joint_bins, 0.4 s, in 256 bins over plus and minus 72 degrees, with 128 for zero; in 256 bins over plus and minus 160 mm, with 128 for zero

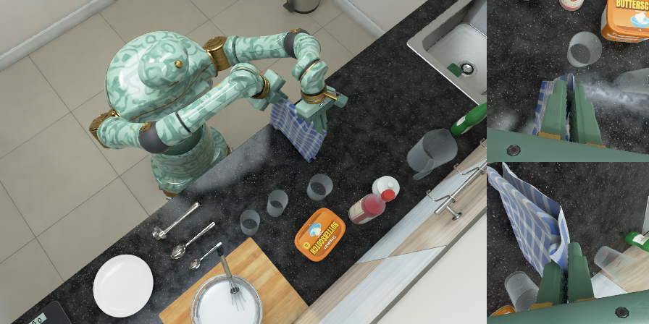R joints 146 -12 -83 62 -85 80 -120, 451 241 289, 23 58 -79, -7 81 58, 4. L joints 137 36 -75 75 139 -136 -91, 609 252 309, 47 -1 -88, -1 -100 0, 6. Torso joints 189. Camera 807 -209 1280, -26 21 -94, 64 77 -1

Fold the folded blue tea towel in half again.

123 150 127 158 125 123 137 1 125 118 126 132 123 135 137 17 128
